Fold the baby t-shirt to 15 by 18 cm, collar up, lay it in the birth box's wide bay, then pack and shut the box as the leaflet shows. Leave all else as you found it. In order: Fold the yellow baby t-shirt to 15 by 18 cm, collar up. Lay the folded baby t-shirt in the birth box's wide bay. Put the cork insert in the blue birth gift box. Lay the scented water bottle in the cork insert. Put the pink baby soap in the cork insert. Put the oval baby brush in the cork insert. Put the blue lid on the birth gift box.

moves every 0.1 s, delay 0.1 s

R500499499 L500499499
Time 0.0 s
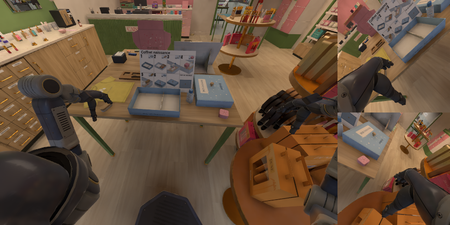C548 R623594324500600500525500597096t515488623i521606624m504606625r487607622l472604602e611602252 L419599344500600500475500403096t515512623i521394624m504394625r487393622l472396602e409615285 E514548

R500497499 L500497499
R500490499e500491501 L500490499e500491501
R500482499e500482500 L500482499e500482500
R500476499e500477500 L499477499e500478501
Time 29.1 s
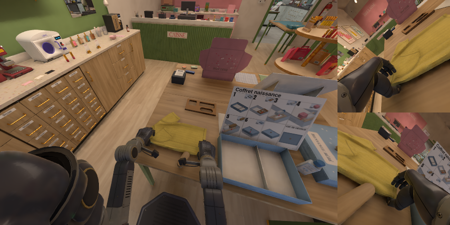C548 R542649314507596527526472593040t515519624i521574625m504575625r487575621l472577609e527625200 L473650333507596526475527407039t515480624i521426625m504426625r488425621l473423609e461627221 E514548

R498493497500499499500 L500493496
R499486497 L500484497e491502502
R500477500499500500500 L501474500t500498499e487508513
R501471505498500501500 L502470504499501501500t500496499e489512525
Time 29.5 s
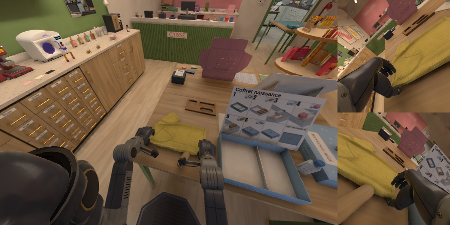C547 R541643314508596526525473593040t515519624i521574625m504575625r487575621l472577609e528626202 L473643333507596526474527407043t515484625i521426625m504426625r488425621l473423609e458628224 E514548

R501469509497500501500e532522539 L503472508497500501500
R501473512498500502500e550523547 L504477510497500501500
R502482510498499501500e563518546 L503484509498500501500
R503491506497499500500e573508544 L503488508498500500500
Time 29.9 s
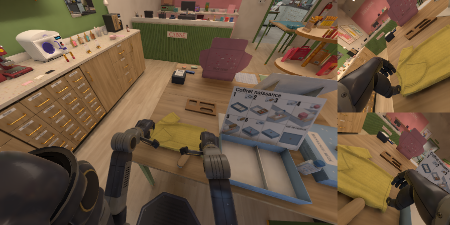C548 R542632318506597523525476594040t515519624i521574625m504575625r487575621l472577609e548635220 L474633336506597523474524406040t515481624i521426625m504426625r488425621l473423609e454633238 E514548

R503494504e581496547 L502489508498500500500
R503490507498500501500e576485553 L503488510498500500500
R508486515496501501500e553479554 L505485517497500501500
R508483522496500501500e530479550 L506483523497501501500
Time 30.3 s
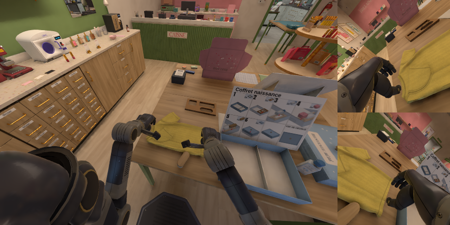C548 R544628322506598519526481595040t515519624i521574625m504575625r487575621l472577609e577630242 L476628342505598519474520406040t515481624i521426625m504426625r488425621l473423609e449635254 E514548

R505485526497499501500 L505485525497500501500
R504488524497500501500 L505489522497500501500
R503491518498500501500 L505492516497500501500
R503495512499500501500 L503495510
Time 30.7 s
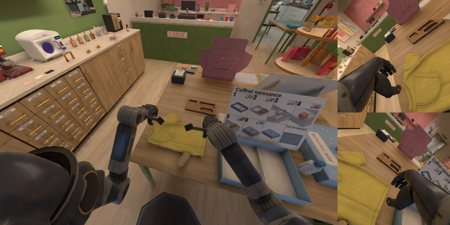C548 R546623332504599514526486596040t515519624i521574625m504575625r487575621l472577609e583623256 L478623351503599514473514405040t515481624i521426625m504426625r488425621l473423609e445633272 E514548

L502497504
R500499500
L500499499
hold
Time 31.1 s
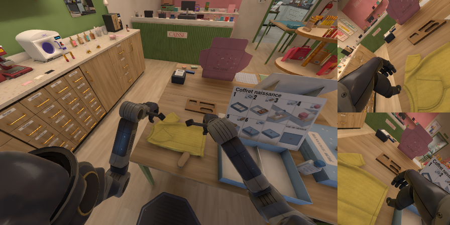C548 R546623334503599513526486596040t515519624i521574625m504575625r487575621l472577609e583622258 L479622352503599514473514405040t515481624i521426625m504426625r488425621l473423609e445632275 E514548

R500499500t500505500i500495500m500495500r500495500l500495500 L501499501
R502499504499500500500 L506500506499500500500
R504500509t500502500i500499500m500499500 L513500512
R507502514498500500500t501511498i500495499m500498499 L519502520498500500500
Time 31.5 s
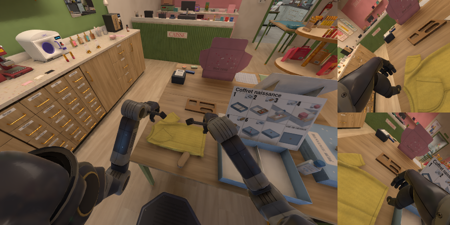C548 R547623336504599512526487596032t515523624i521570625m504571625r487570621l472572609e584621259 L482622355503599513474513404040t515481624i521426625m504426625r488425621l473423609e445631279 E514548

R509504516498500500500t500501500i500499500m500499500 L522504525497500501500
R508506516498500500500t500509498i500494499m500496499 L522507525497500501500
R507508515498500501500t499496501i500501501m500499501 L521509522498500500500
R506510514498500501500 L520511519498500500500
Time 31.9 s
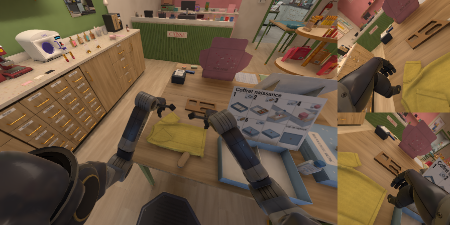C548 R550626343503600508526491596023t515530623i521566625m504568625r487570621l472572609e585619262 L491626366502600508473508404040t515481624i521426625m504426625r488425621l473423609e447627289 E514548

R506512512497500500500 L518512518498500500500
R505514511497500500500i500501500 L517512518498500500500
R504515510498501501500e502498501 L516514518498500500500
R504519509498501501500 L515518517498500501500
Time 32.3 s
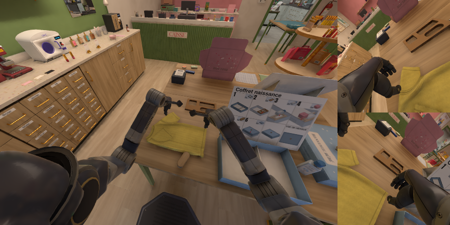C548 R552632348502600504526496596029t515525624i521569626m504569626r487570621l472572609e585618263 L499632374502600504473504404040t515481624i521426625m504426625r488425621l473423609e450623295 E514548

R504522507498500501500 L514521514498500501500
R502523505 L512522512
R502521504499500500500 L508522509499500500500
R501517502499500500500 L505518506
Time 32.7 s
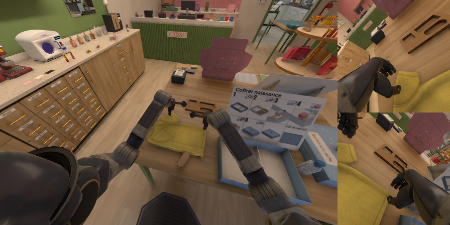C548 R554642351501600501527499596029t515525624i521569626m504569626r487570621l472572609e584620262 L504642380500600500473500404040t515481624i521426625m504426625r488425621l473423609e453622298 E514548

R501512501499500500500 L502512504500500500500
R501505500 L500505501500500500500
hold
hold
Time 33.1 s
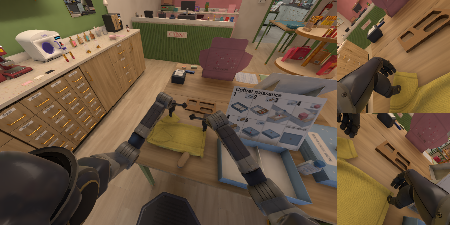C548 R554645352501600500526500596029t515525624i521569626m504569626r487570621l472572609e583620261 L505645381500600500473500404040t515481624i521426625m504426625r488425621l473423609e453622298 E514548

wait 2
R500505498500500501500 L499505498
R499510497 L499511497
R499513497 L499513496
R498512498 L499510496
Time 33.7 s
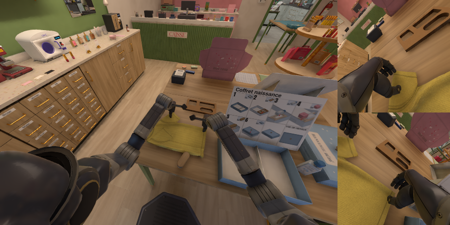C548 R554648351500600500526500596029t515525624i521569626m504569626r487570621l472572609e582622259 L504648381500600500473500404040t515481624i521426625m504426625r488425621l473423609e453623296 E514548

R498507499 L499506498
hold
hold
hold
